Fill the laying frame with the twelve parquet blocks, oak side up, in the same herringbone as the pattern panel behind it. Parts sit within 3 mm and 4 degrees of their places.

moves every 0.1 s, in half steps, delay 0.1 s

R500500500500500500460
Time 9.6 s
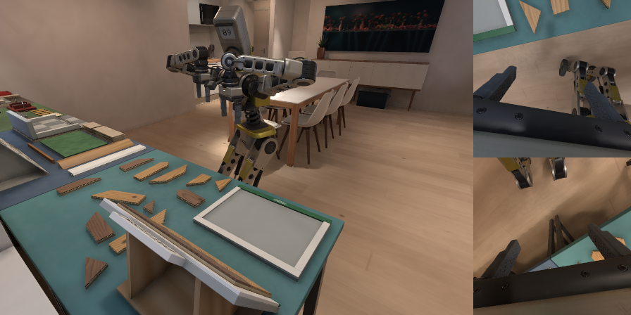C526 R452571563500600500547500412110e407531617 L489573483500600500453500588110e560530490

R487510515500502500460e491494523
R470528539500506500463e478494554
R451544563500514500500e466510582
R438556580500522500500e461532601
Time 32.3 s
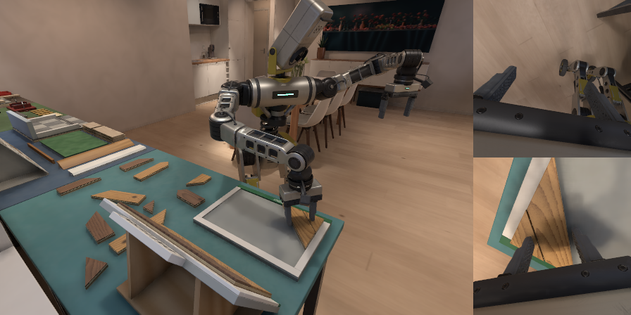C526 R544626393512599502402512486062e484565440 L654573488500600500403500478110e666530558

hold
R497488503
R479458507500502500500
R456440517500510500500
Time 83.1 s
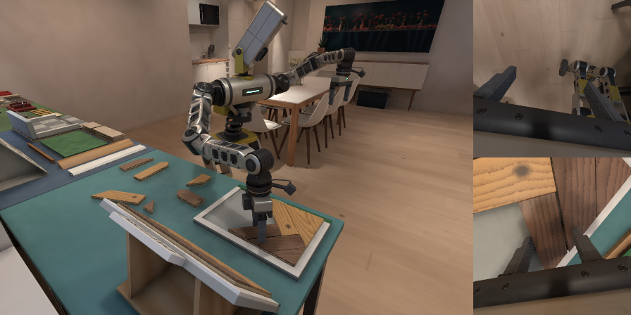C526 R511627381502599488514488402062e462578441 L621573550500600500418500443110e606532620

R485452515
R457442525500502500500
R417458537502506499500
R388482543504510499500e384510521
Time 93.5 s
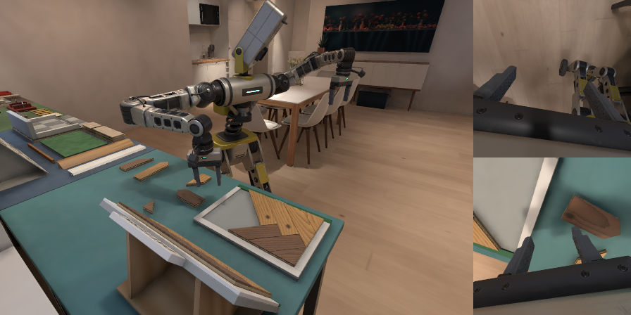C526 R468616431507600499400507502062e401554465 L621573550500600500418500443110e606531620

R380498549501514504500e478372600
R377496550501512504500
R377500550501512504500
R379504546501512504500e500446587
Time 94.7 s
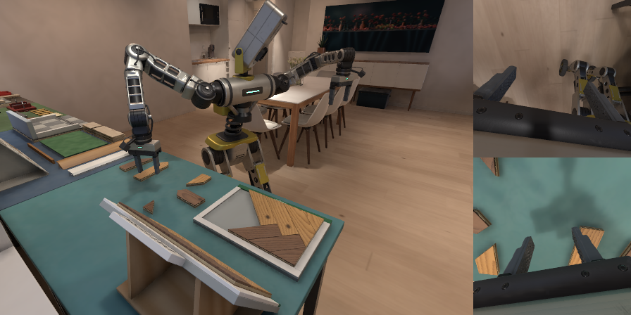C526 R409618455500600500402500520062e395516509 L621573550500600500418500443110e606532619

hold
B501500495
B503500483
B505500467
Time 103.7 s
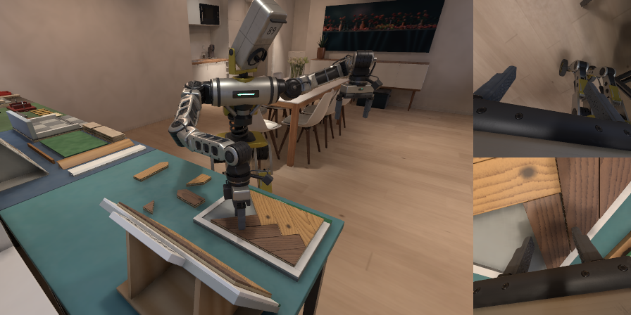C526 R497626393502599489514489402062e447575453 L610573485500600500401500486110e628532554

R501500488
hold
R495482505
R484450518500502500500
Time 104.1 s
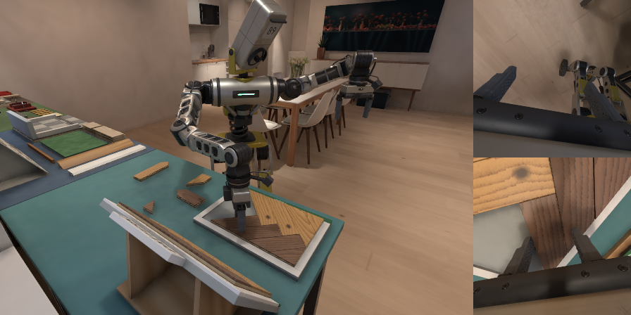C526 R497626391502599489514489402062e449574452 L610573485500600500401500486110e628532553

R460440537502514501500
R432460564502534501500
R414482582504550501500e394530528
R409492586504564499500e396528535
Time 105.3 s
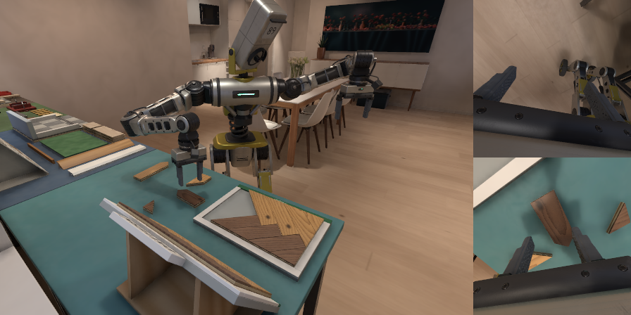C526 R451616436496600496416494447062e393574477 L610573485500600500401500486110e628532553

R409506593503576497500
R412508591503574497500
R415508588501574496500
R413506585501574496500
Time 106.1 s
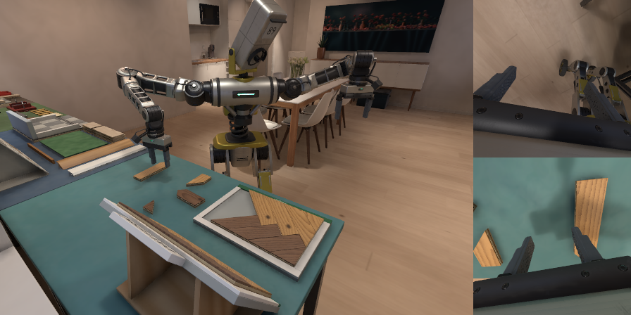C526 R413618474500600500411500546062e376536530 L610573485500600500401500486110e628532553

R452496545
R475498522
hold
hold
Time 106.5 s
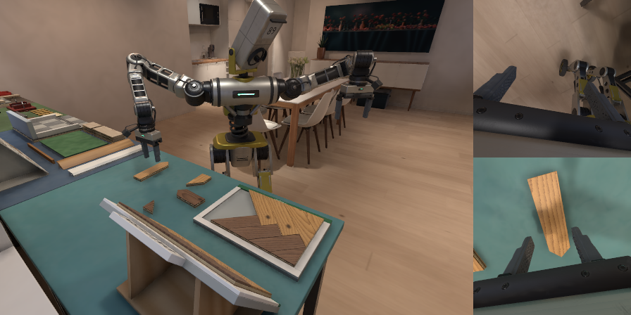C526 R403617484500600500416500555062e382526543 L610573485500600500401500486110e628532553

hold
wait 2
R498502499
hold
hold
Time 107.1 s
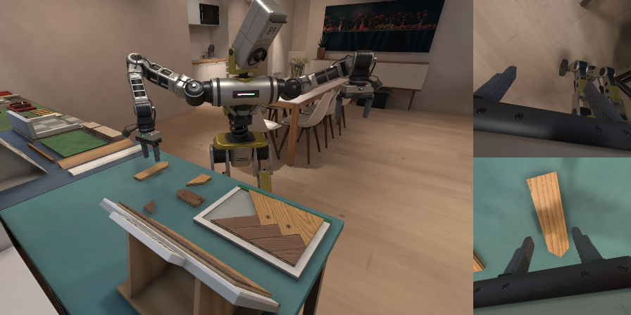C526 R403617484500600500416500554062e382526543 L610573485500600500401500486110e628532553

hold
R498520499
R498542499
R499550502
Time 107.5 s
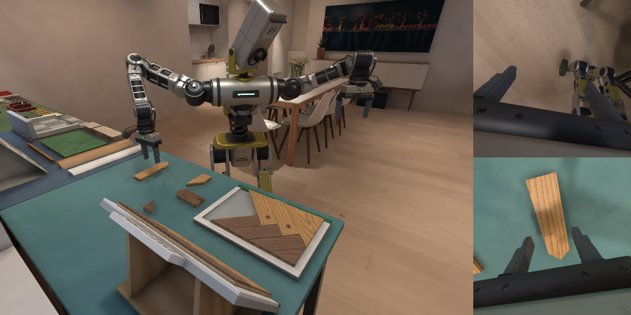C526 R403620484500600500416500554062e381527542 L610573485500600500401500486110e628532553

R501544502e487522480
R500534500
R499524498
R500512500
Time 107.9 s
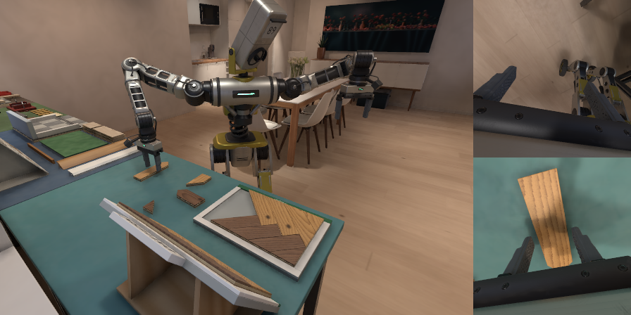C526 R402629484500600500416500554062e379531537 L610573485500600500401500486110e628532553

hold
hold
hold
R500500500500502500482
hold
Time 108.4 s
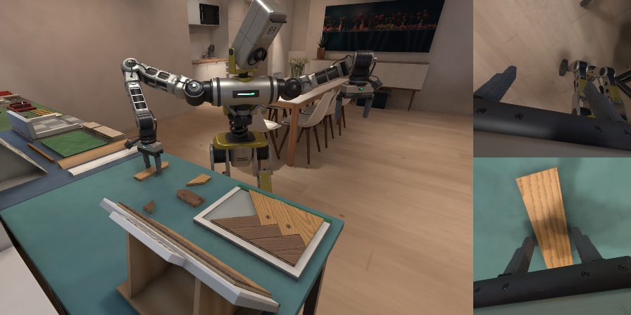C526 R403630484500600500416500554062e378531536 L610573485500600500401500486110e628532553

R500500500500500500500
hold
R500496500
R500476500
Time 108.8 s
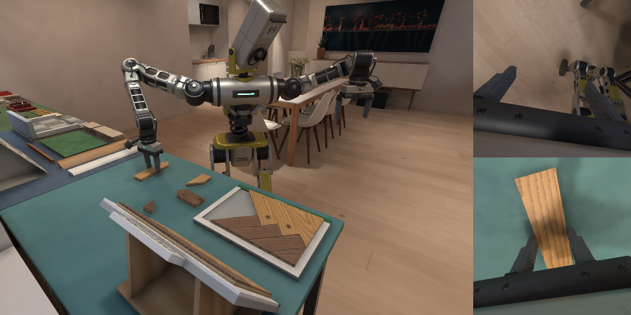C526 R403630484500600500416500555049e378531536 L610573485500600500401500486110e628532553

R505454495
R530436473500496500500
R560434449501490498500
R583460428499482498500
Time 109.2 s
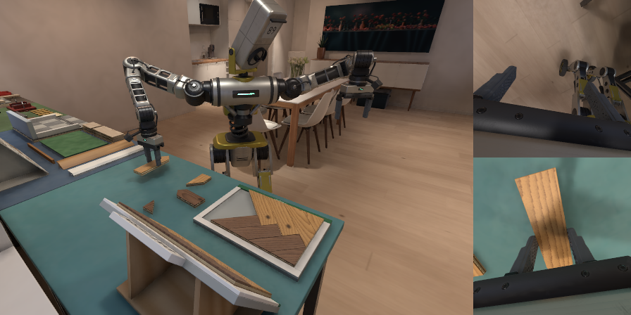C526 R407619480500600500415500553049e379530538 L610573485500600500401500486110e628532553

R596492417499476498500
R604506413499472496500
R608506414497472495500
R607504418497474495500
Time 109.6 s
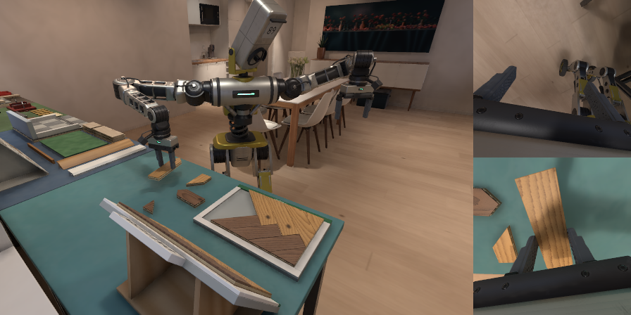C526 R427617463503600500407502537049e374548516 L610573485500600500401500486110e628532553

R608504421497474495500
R613502424499472496500e576588372
R620500428499472498500
R625498434497472497500
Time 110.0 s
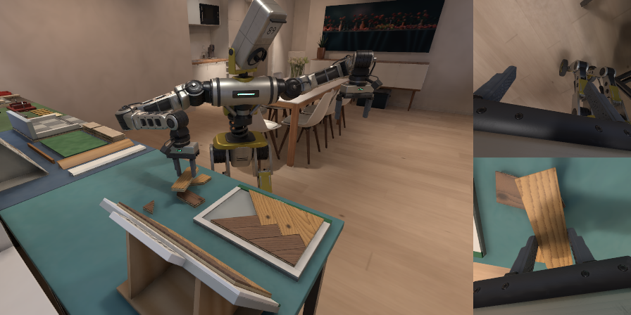C526 R450617446505600500402505518049e385572488 L610573485500600500401500486110e628532553

R627498441497472495500
R622498443499472496500
R620500445499474496500
R617500448499476496500
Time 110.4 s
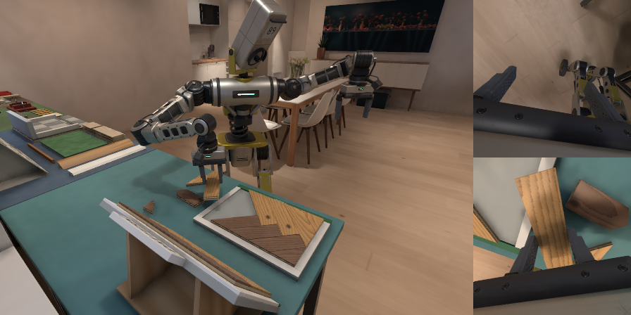C526 R476617433507600501400507498049e408580467 L610573485500600500401500486110e628532553

R611500453499480496500
R588508463
R560518473499496498500
R529516485
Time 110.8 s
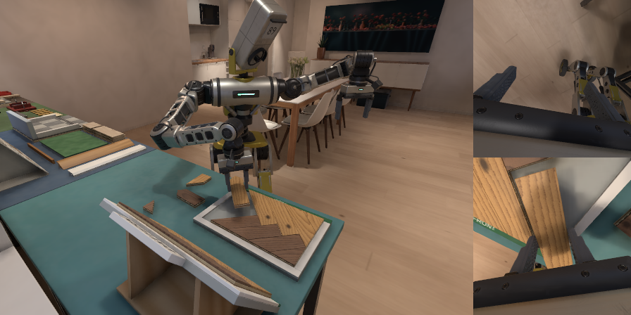C526 R497618424509600502401509486049e429580457 L610573485500600500401500486110e628532553

hold
hold
hold
R500514500
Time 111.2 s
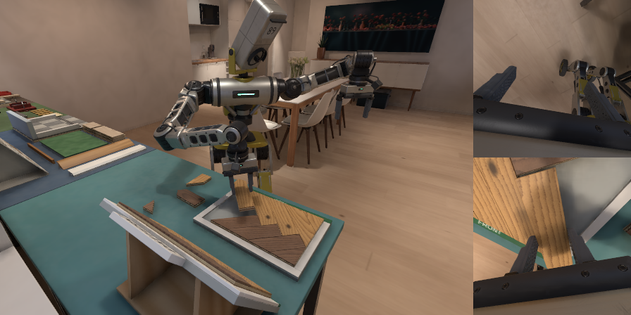C526 R499619423509600502401509486049e433580456 L610573485500600500401500486110e628532553

R502528499
R507526496
R513512491
R510504493
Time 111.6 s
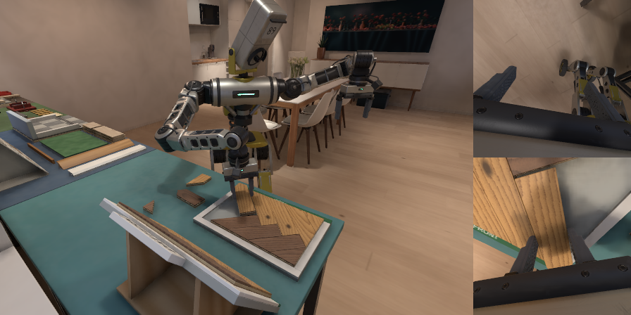C526 R501624423509600502401510486049e433582457 L610573485500600500401500486110e628532553

hold
hold
hold
R499500498499502502500
R499502496
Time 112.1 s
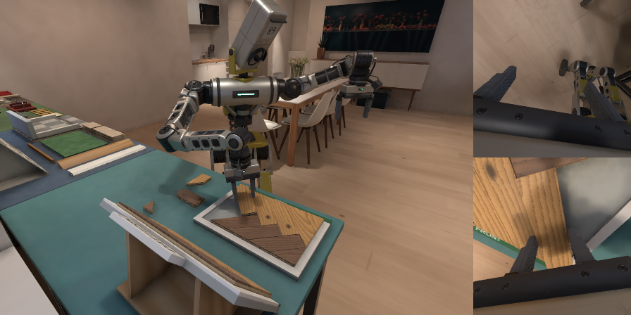C526 R501624422509600502401510486049e435582456 L610573485500600500401500486110e628532553

hold
R501502498
hold
hold
R500506500
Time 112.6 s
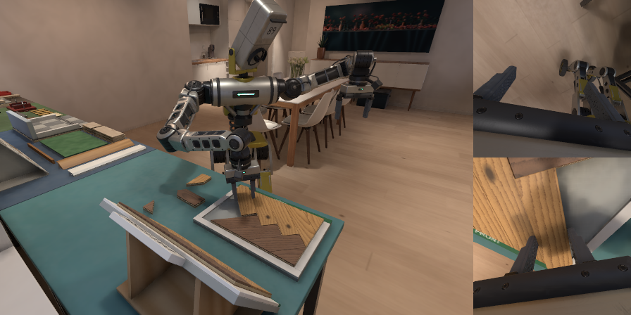C526 R501625421509600501401509487049e435582456 L610573485500600500401500486110e628532553

R500510500
R500508500
hold
hold
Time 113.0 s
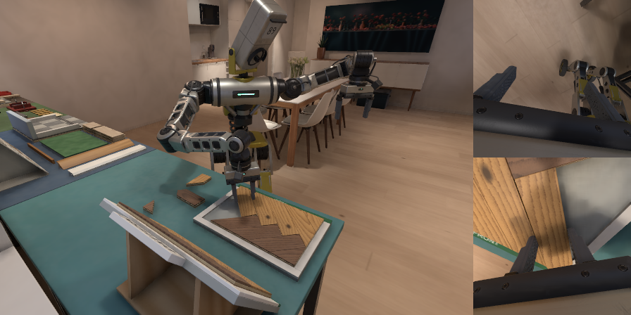C526 R501626421509600501401509487049e435582456 L610573485500600500401500486110e628532553

R500500500500500500515
R500500500500500500513
hold
hold
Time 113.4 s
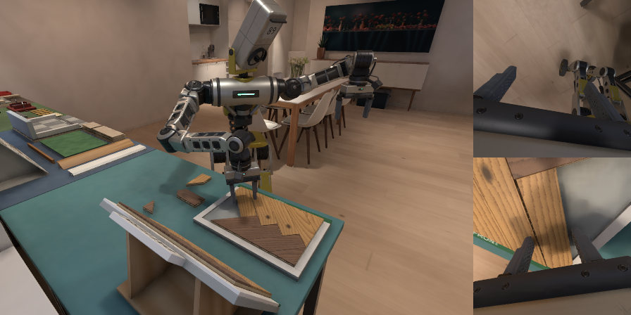C526 R501626421509600501401509487062e435582456 L610573485500600500401500486110e628532553

R502500501
R506500502
R512500503
hold
R500494500
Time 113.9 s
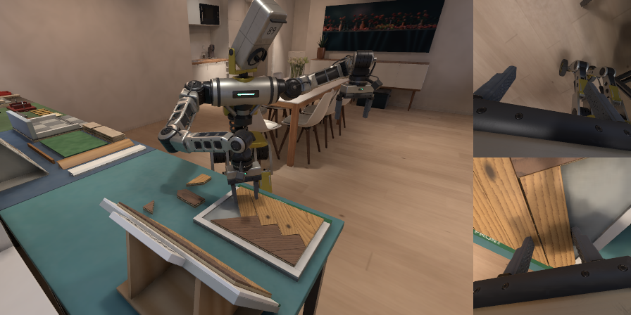C526 R503626422509600501401509487062e436582456 L610573485500600500401500486110e628532553

R485472500500498500500
R468450501500492500500
R437454509499476502500
R410472518498460506500
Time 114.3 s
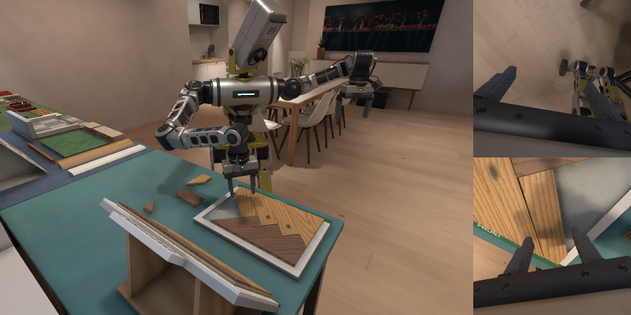C526 R498619422508600502402509482062e434580456 L610573485500600500401500486110e628532553

R393486524498452506500
R392494528498448506500
R392500529498446506500
R394502528496448505500
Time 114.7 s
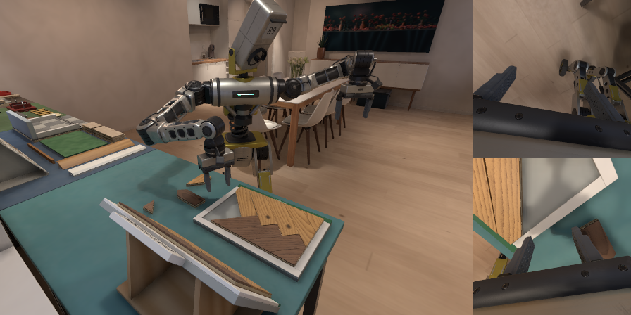C526 R476617427504600502414504449062e416577461 L610573485500600500401500486110e628532553

R400502521496452505500
R412504517499460504500
R427504515499476502500
R445504511499490502500
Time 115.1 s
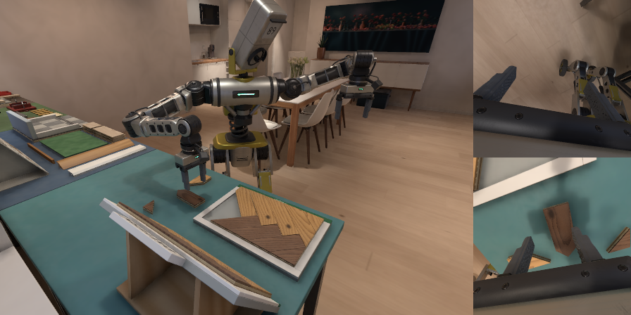C526 R456617432500600500435500424062e399574472 L610573485500600500401500486110e628532553

R469502506
hold
R500500500
hold
R500504500
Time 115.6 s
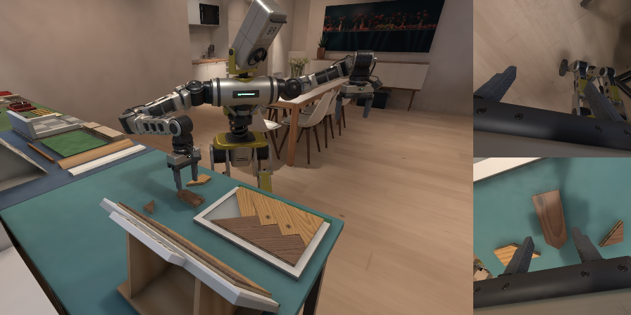C526 R450618433500600500437500423062e394572477 L610573485500600500401500486110e628532553

R501524498
R499546498
R499552498
R498546499
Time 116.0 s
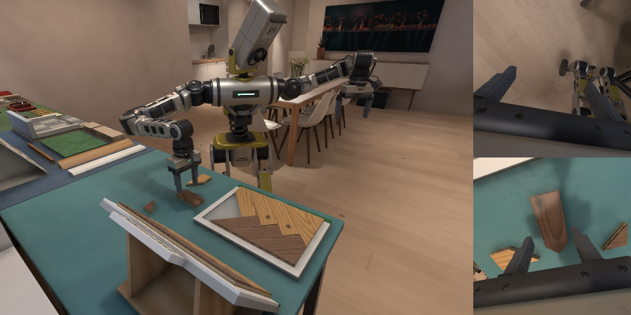C526 R450622433500600500436500423062e394574477 L610573485500600500401500486110e628532553

R500534500
R500524500
R500512500
hold
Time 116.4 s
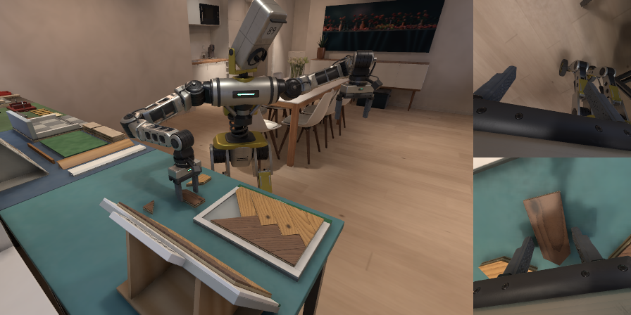C526 R450630433500600500436500423062e394576478 L610573485500600500401500486110e628532553

hold
hold
R500500500500500500482
hold
hold
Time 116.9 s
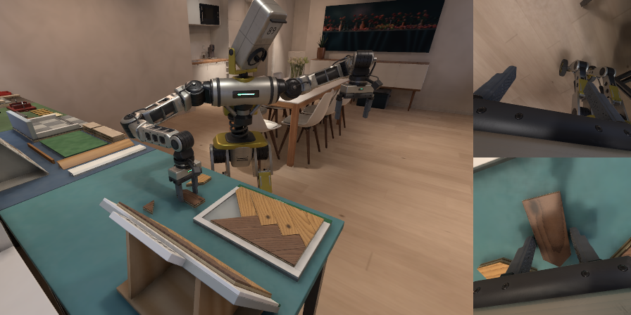C526 R450631433500600500436500423049e394577478 L610573485500600500401500486110e628532553

hold
R502486501
R502462499
R519442485498488501500
R541436464495466503500
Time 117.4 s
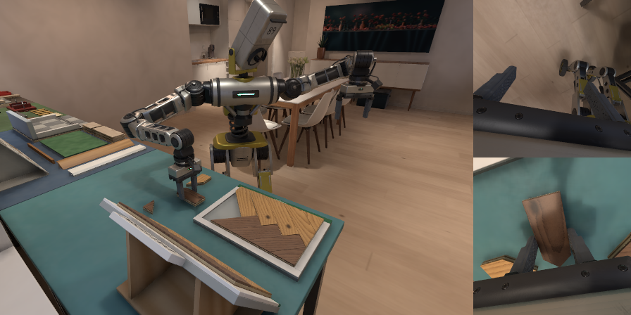C526 R450627432500600500436500423049e394576477 L610573485500600500401500486110e628532553

R565450441493442504500
R580474423490428505500
R586494416486422504500
R587502421485424502500
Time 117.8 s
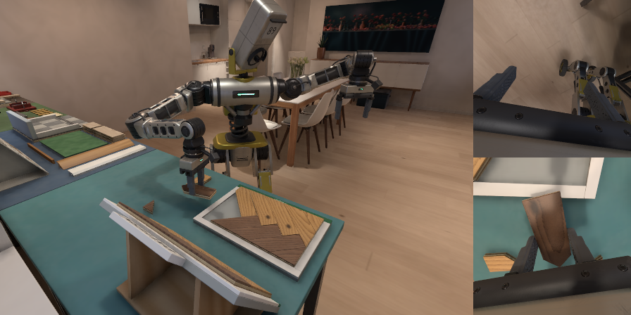C526 R463617421498600495469494405049e406574466 L610573485500600500401500486110e628532553

R575508434487440501500
R558516450492464500500
R536518469496484499500
R516512488
